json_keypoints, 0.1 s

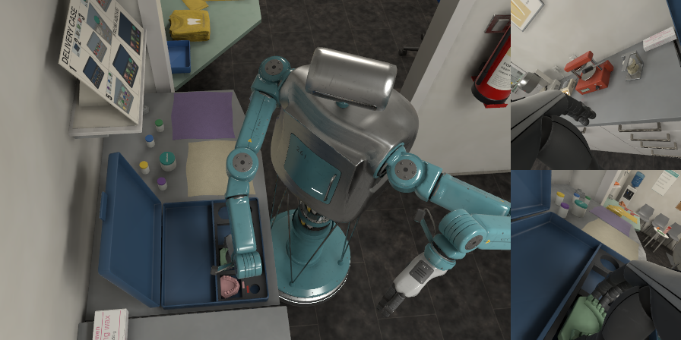R 452 -29 53, 16 -14 -98, -67 -74 0, 50, tips 13 13 124, 21 80 125, 4 77 125. L 329 415 419, 0 0 -100, -100 0 0, 96, tips 15 12 123, 21 -106 124, 4 -106 125. Base. Camera 827 399 1454, -40 -36 -84, -71 70 4
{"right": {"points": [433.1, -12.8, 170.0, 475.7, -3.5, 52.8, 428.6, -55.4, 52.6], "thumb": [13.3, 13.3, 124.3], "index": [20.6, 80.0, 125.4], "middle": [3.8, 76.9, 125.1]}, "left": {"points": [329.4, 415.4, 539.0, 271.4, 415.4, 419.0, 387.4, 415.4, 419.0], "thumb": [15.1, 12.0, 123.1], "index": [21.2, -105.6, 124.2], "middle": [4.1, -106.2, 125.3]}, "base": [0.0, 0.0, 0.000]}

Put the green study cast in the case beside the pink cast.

{"right": {"points": [433.4, -12.3, 164.6, 471.2, -8.5, 47.4, 433.9, -49.6, 47.2], "thumb": [16.5, 45.4, 116.9], "index": [20.2, 58.1, 121.3], "middle": [4.2, 65.2, 122.1]}, "left": {"points": [329.3, 415.5, 539.0, 271.3, 415.5, 419.0, 387.3, 415.5, 419.0]}}
